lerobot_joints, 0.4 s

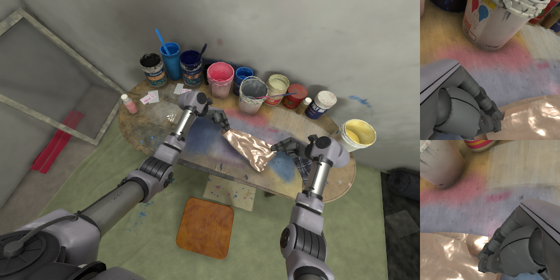R joints 34 1 67 41 -87 29, 593 -114 553, -39 76 -52, 85 7 -53, 0, tips 15 40 126, 21 49 125, 5 49 127, -12 43 56, -28 40 51. L joints 35 2 64 46 -83 24, 602 118 549, -36 -78 -51, -88 11 46, 0, tips 14 -41 125, 21 -51 126, 5 -47 125, -12 -43 56, -28 -40 51. Torso joints 157. Base. Camera 215 26 1248, 38 18 -91, 42 -91 0
{"right_j1.pos": 34.4, "right_j2.pos": 0.9, "right_j3.pos": 66.5, "right_j4.pos": 41.2, "right_j5.pos": -87.2, "right_j6.pos": 28.5, "right_grip.pos": 0, "right_thumb_x.pos": 14.5, "right_thumb_y.pos": 40.3, "right_thumb_z.pos": 125.9, "right_index_x.pos": 20.6, "right_index_y.pos": 49.4, "right_index_z.pos": 125.2, "right_middle_x.pos": 5.0, "right_middle_y.pos": 49.4, "right_middle_z.pos": 126.6, "right_ring_x.pos": -11.8, "right_ring_y.pos": 43.1, "right_ring_z.pos": 55.8, "right_little_x.pos": -27.7, "right_little_y.pos": 40.1, "right_little_z.pos": 50.5, "left_j1.pos": 34.6, "left_j2.pos": 2.5, "left_j3.pos": 63.8, "left_j4.pos": 46.2, "left_j5.pos": -82.8, "left_j6.pos": 23.7, "left_grip.pos": 0, "left_thumb_x.pos": 14.2, "left_thumb_y.pos": -41.0, "left_thumb_z.pos": 125.4, "left_index_x.pos": 20.8, "left_index_y.pos": -51.4, "left_index_z.pos": 125.9, "left_middle_x.pos": 5.0, "left_middle_y.pos": -47.0, "left_middle_z.pos": 125.3, "left_ring_x.pos": -11.8, "left_ring_y.pos": -43.4, "left_ring_z.pos": 55.5, "left_little_x.pos": -27.8, "left_little_y.pos": -40.2, "left_little_z.pos": 50.7, "t1.pos": 156.9, "forward.pos": 0.0, "left.pos": 0.0, "turn_left.pos": 0.0}

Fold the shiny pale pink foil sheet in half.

{"right_j1.pos": 34.7, "right_j2.pos": 0.8, "right_j3.pos": 64.8, "right_j4.pos": 41.2, "right_j5.pos": -86.1, "right_j6.pos": 27.6, "right_grip.pos": 0, "right_thumb_x.pos": 15.5, "right_thumb_y.pos": 55.1, "right_thumb_z.pos": 121.5, "right_index_x.pos": 19.6, "right_index_y.pos": 42.4, "right_index_z.pos": 122.3, "right_middle_x.pos": 5.0, "right_middle_y.pos": 42.4, "right_middle_z.pos": 122.7, "right_ring_x.pos": -11.7, "right_ring_y.pos": 43.2, "right_ring_z.pos": 55.8, "right_little_x.pos": -27.3, "right_little_y.pos": 39.3, "right_little_z.pos": 51.2, "left_j1.pos": 29.0, "left_j2.pos": 0.7, "left_j3.pos": 70.8, "left_j4.pos": 41.5, "left_j5.pos": -76.1, "left_j6.pos": 13.8, "left_grip.pos": 0, "left_thumb_x.pos": 17.4, "left_thumb_y.pos": -64.9, "left_thumb_z.pos": 115.7, "left_index_x.pos": 19.8, "left_index_y.pos": -37.8, "left_index_z.pos": 121.0, "left_middle_x.pos": 5.0, "left_middle_y.pos": -38.0, "left_middle_z.pos": 120.0, "left_ring_x.pos": -11.6, "left_ring_y.pos": -43.5, "left_ring_z.pos": 55.5, "left_little_x.pos": -27.5, "left_little_y.pos": -40.3, "left_little_z.pos": 50.6, "t1.pos": 156.9, "forward.pos": 0.1, "left.pos": -0.1, "turn_left.pos": 0.0}
